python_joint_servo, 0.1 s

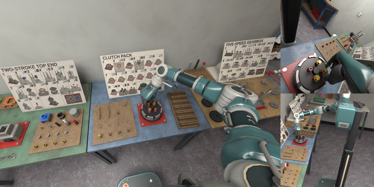R joints 57 43 -74 77 106 -75 -91, 504 -142 904, 1 0 -100, -41 91 0, 10, tips 15 29 125, 15 64 125, 6 44 73, -10 40 66, -21 39 59. Torso joints 814. Base. Head -11 53. Camera 127 -19 1527, 59 -11 -80, -19 -98 0
arm.servo_j([0.995, 0.744, -1.286, 1.335, 1.848, -1.307, -1.586])
arm.gripper.move(0.010)
arm.move_thumb(0.015, 0.029, 0.125)
arm.move_index(0.015, 0.064, 0.125)
arm.move_middle(0.006, 0.044, 0.073)
arm.move_ring(-0.010, 0.040, 0.066)
arm.move_little(-0.021, 0.039, 0.059)
torso.move(0.814)
base.move(0.000, 0.000, 0.000)
head.move(-0.192, 0.924)

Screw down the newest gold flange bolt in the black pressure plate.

arm.servo_j([1.088, 0.603, -1.378, 1.170, 1.837, -1.580, -1.971])
arm.gripper.move(0.009)
arm.move_thumb(0.015, 0.030, 0.125)
arm.move_index(0.015, 0.063, 0.125)
arm.move_middle(0.006, 0.043, 0.074)
arm.move_ring(-0.010, 0.040, 0.065)
